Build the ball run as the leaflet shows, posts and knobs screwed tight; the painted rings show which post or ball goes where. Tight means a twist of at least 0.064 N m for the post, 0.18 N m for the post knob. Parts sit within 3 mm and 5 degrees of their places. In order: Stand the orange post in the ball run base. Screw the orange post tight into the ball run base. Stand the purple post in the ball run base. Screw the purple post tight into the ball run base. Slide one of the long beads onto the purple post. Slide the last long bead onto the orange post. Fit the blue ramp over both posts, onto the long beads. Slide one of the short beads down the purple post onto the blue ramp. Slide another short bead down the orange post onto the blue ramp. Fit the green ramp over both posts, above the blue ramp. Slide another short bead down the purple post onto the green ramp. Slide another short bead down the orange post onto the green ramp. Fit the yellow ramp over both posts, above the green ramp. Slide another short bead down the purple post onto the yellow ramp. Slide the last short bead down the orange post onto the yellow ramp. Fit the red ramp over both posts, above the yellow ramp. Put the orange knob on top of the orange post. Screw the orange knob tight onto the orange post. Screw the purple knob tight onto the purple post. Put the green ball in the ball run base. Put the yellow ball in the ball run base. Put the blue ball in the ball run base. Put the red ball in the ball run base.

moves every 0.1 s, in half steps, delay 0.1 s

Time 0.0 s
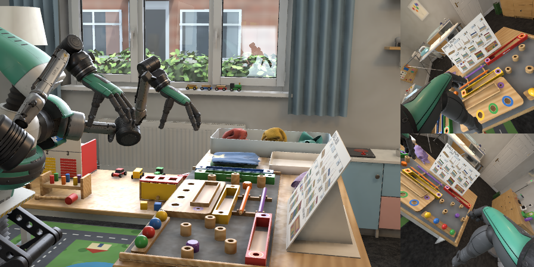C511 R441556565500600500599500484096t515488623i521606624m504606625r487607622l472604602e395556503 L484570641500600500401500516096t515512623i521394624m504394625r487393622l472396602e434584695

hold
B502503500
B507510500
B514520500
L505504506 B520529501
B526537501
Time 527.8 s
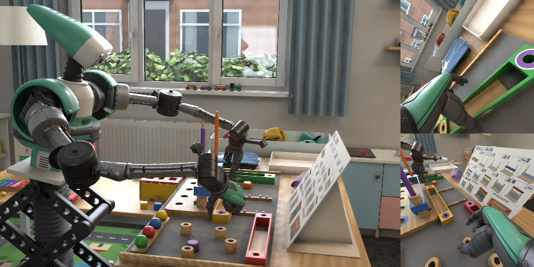C511 R517619568474584547588500548029t515516624i515577626m506543574r490540566l478539559e430579550 L536631718476597505480500402096t515511623i524397625m506396626r490460567l479461560e472564734

R505518494
hold
L504504501
hold
R503504500
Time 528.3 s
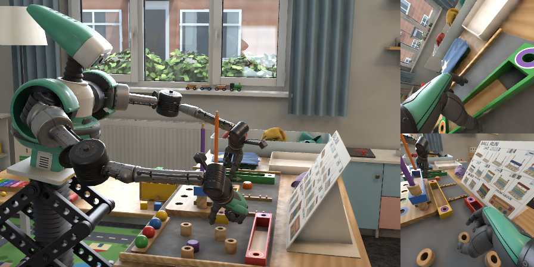C511 R517622566473585546586500551029t515516624i515577626m506543574r490540566l478539559e432578552 L536631718476597505480500402096t515511623i524397625m506396626r490460567l479461560e472564734

hold
hold
R503504502 Lt500493501i500502500m500502500
R502508501 Lt500491501i500504500m500504500
R502516501 Li500503500m500504500
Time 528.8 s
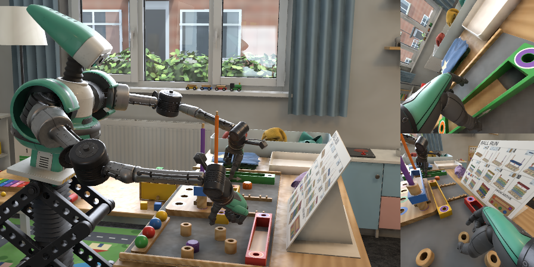C511 R517623566473585545586500551029t515516624i515577626m506543574r490540566l478539559e432579552 L536631718476597505480500402090t516505624i523402627m506398626r490460567l479461560e472564734

R502522501 Lt499494500i500499499m500504500
R502526504 Lt499500500i500496498m500504500
R502528504 Lm500504500
R503528502 Li501491498m500504500
R502526501 Lm500505500
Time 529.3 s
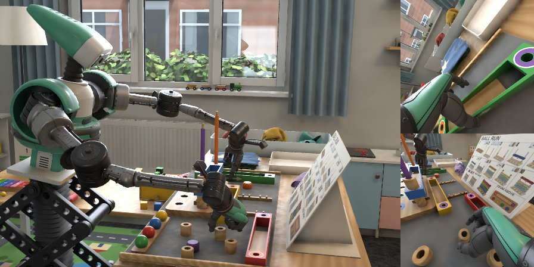C511 R517628566473585545586500551029t515516624i515577626m506543574r490540566l478539559e433580553 L536631718476597505480500402084t515503624i523405627m506404626r490460567l479461560e472564734

R502520501 Lm500505500
R502512501 Lm500505500
Lm500505500
Lm500505500
Lm500505499
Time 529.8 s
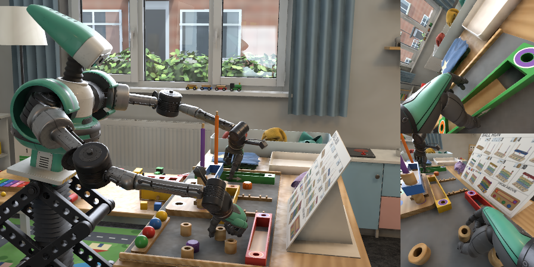C511 R517631566473585545586500551029t515516624i515577626m506543574r490540566l478539559e433581555 L536631718476597505480500402083t515503624i524398626m506412626r490460567l479461560e472564734

Lm500505499
Lm500505500
Lm500505500
Lm500504500
Lm500505500
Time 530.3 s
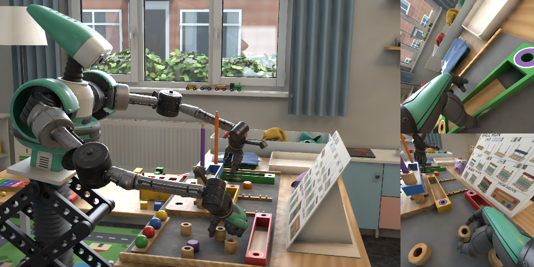C511 R517631566473585545586500551029t515516624i515577626m506543574r490540566l478539559e433581555 L536631718476597505480500402079t515503624i524398626m506420625r490460567l479461560e472564734

Lm500504500
Lm500504500
Lm500504500
Lm500504500
Lm500504500
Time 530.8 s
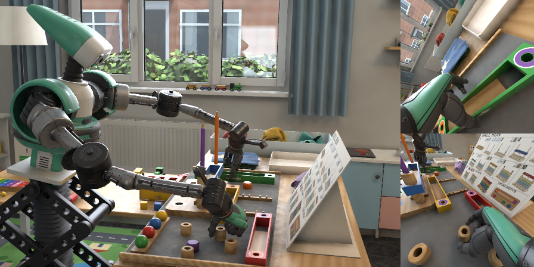C511 R517631566473585545586500551029t515516624i515577626m506543574r490540566l478539559e433581555 L536631718476597505480500402076t515503624i524398626m506426625r490460567l479461560e472564734

Lm500504500
Lm500504500
Lm500504500
Lm500504500
Lm500504500
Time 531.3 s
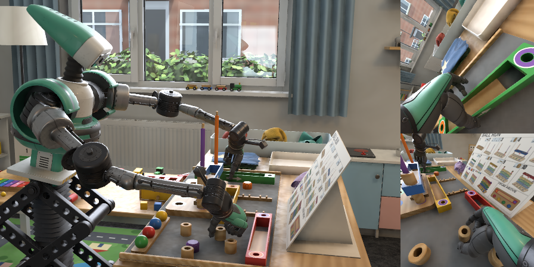C511 R517631566473585545586500551029t515516624i515577626m506543574r490540566l478539559e433581555 L536631718476597505480500402073t515503624i524398626m506432625r490460567l479461560e472564734

Lm500504500
Rt500501500i500498500 Lm500504500
Rt500505500i500494500 Lm500504500
Lm500504500
Rt500505500i500494500 Lm500504500
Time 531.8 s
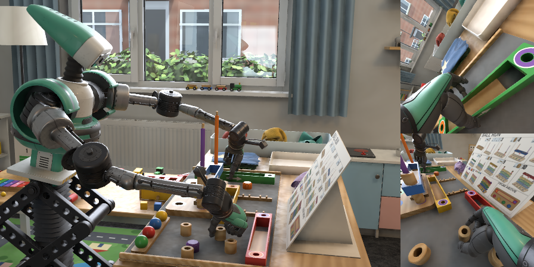C511 R517631566473585545586500551023t515520625i515572626m506543574r490540566l478539559e433581555 L536631718476597505480500402070t515503624i524398626m506439625r490460567l479461560e472564734

Rt500504500i500494500 Lt500496501i500499500m500501500
Rt500504500i500494500 Lt501488501i500503501m500503498r500500498l500500498
Rt500504500i500494500 Lt501480501i499508502m500507496r500500497l500500497
Rt500505500i500494500 Lt501477500i499510502m500509495r500500497l501500497
Rt500502499i500496499 Lt500481500m499511495r500500497l501499497
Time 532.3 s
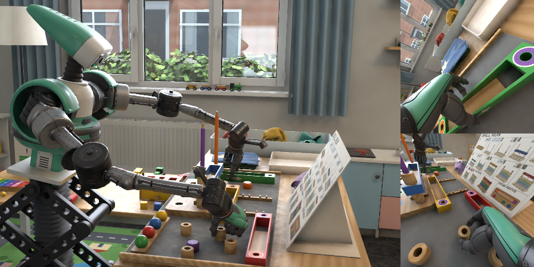C511 R517631566473585545586500551015t516524625i515566626m506543574r490540566l478539559e433581555 L536631718476597505480500402061t515497625i523405627m507437625r490460564l479461557e472564734

Rt500506498i501492497m500500499r500500499l500500499 Lt500481500i500504501m499514495r500500497
Rt500511497i501489496m500500497r500500497l501500497 Li500502500m499515494r500500497l500500498
Rt500513497i501489497 Lr500500497l500500498
Rt501513497m500500497r500500497l501501497 Li500501500l500500498
Rm500500497r500500497 Lr500499497l500499498
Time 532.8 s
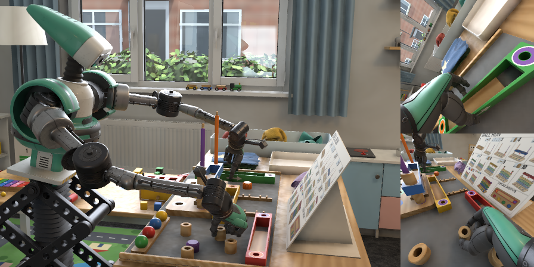C511 R517631566473585545586500551014t515525624i515565625m506543571r490540563l479540556e433581555 L536631718476597505480500402058t515497625i523410628m506437626r490460560l479460554e472564734

Rt501512498i502489497m500500497l500500498
Rm500500497r500500497l500500498
Lr500499498l500499499
Rm500500497r500501497l500501498
hold
Rm500500497l500501498 Lt500483500m499512496r499499499l500499499
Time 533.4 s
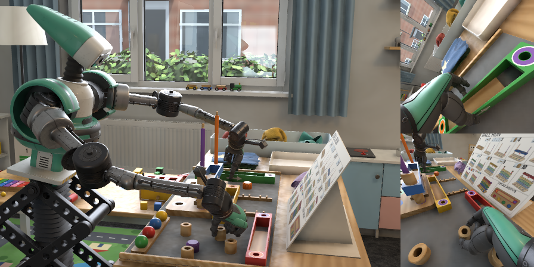C511 R517631566473585545586500551014t515525624i515565626m506544565r491541558l479541552e433581555 L536631718476597505480500402058t515497625i523410628m506437626r490458556l478459551e472564734

Rm500501498r499501499 Lt500486500i500498499m500510496
L501506498t500489500i500496499m500509497
L501506496t499491500i500495499r500499500e501490498
Rm500501499r500501499 L500506490t499494500i500496499m499508497
L500506487t499496500i500497499m499507497
L498504486t499497500i500496499m500506498
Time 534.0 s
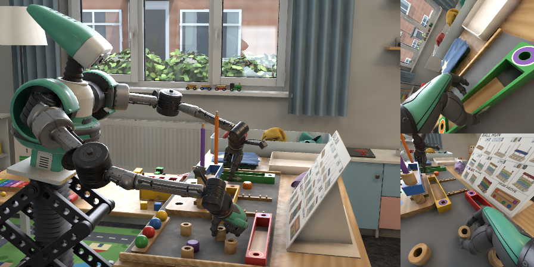C511 R517631566473585545586500551015t515525624i515565626m506545563r490542556l478542551e433581555 L536631717476597505480500402062t515497625i523405627m506437626r490457556l478458551e472563733

L498504489t499498500m500505499r500500501l501501501
L500504493t499499500i501497500r500501502l501501502
Lt499500500m500504499r500501503l501502503
Li500499500r500501503l501501503
Lt500498500m500505498r500501503
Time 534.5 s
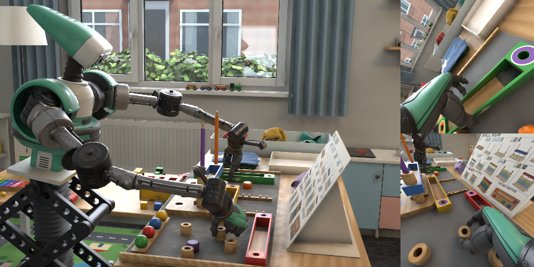C511 R517631566473585545586500551015t515525624i515565626m506545563r490542556l478542551e433581555 L535631715476597505480500402066t515499624i524400626m506437626r490458558l478459553e472563733

Lt500495500i500502500m499507497r500500501
Lt500494501m499508497r500499498l500500499
Li500502500m500506498l500500498
Lt500495501l500499498
Lt500495500m500506498
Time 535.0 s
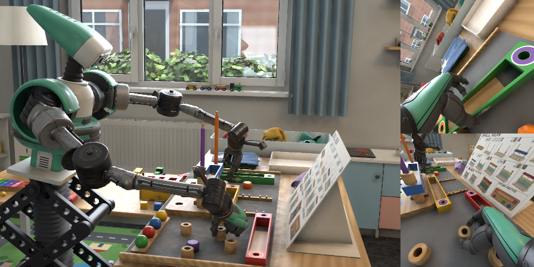C511 R517631566473585545586500551015t515525624i515565626m506545563r490542556l478542551e433581555 L535632715476597505480500402064t515499625i524402626m507438626r490458558l479460553e472563733

Lt500493500i500501500m499508497
Lt500486500i500504501m499511496
Lt501478499i500508501m499514494r500500499
Lt501478500l500500499
Lt501478499i500505500m499515493r500499498
hold
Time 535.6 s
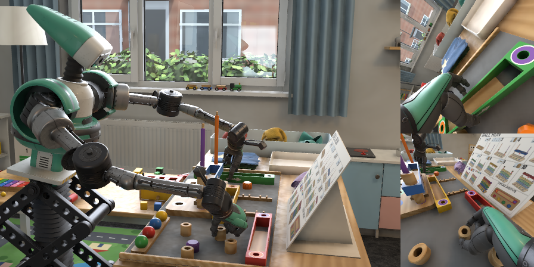C511 R517631566473585545586500551015t515525624i515565626m506545563r490542556l478542551e433581555 L535632715476597505480500402057t515497624i523412627m507438626r490457557l478459552e472563733

hold
Lm499516493
hold
Lt500482500m499515494
Lt500492500m499507497
Lt500501500m499500500
Li500499500m500499500
Lt500501500i500498500m501498500
Lt500501500i500497500m501498499
Rt502511497r500501499 Lt500503500i500495500m500496499
Lt500508500i500491499m500487499r500502503l500501502
Lt500510499i500491499m500481500r500501503l501502506
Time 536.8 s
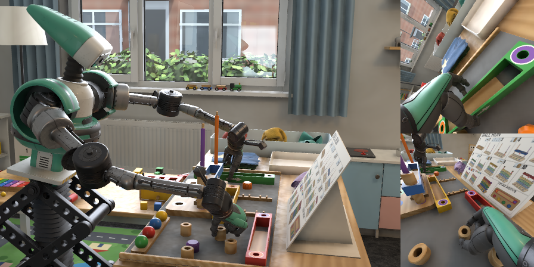C511 R517631566473585545586500551015t516525624i515565626m506545563r490543556l478542551e433581555 L535632715476597505480500402067t515501624i524407627m507433626r490457556l478459551e472563733

Lt500506500i500490498m500479500r500502506
Lt500501500m500479499r500500504l500501503
Lt500497501i500496499m500485500r500500504l500500502
Lr500500502l500500502
Lt500498500i500499500r500500502
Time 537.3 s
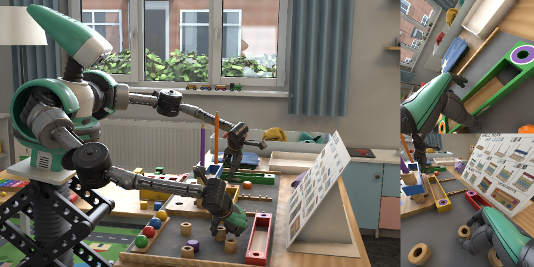C511 R517631566473585545586500551015t516525624i515565625m506545563r490543556l478542551e433581555 L535632715476597505480500402094t515507625i524395625m507402626r490459564l478461558e472563733

Li500501501
Li500503501r500501501
Li500504501r500501501l500500501
L503504500i500504500r500501501
Li500503500
L501502496497498500500
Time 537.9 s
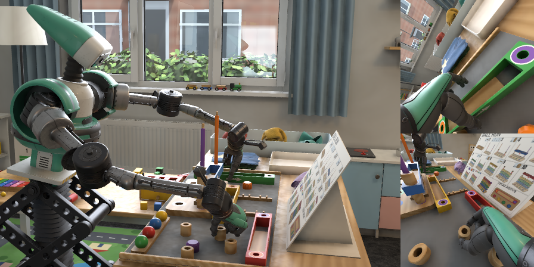C511 R517631566473585545586500551015t516525624i515565625m506545563r490543556l478542551e433581555 L535632715476597505480500402091t515506624i523400626m507401626r490460566l478461560e472563733

L502502491497496500500
L502502491497496500500
L500504490496496502500
L500504493496496502500
L502502494497498500500
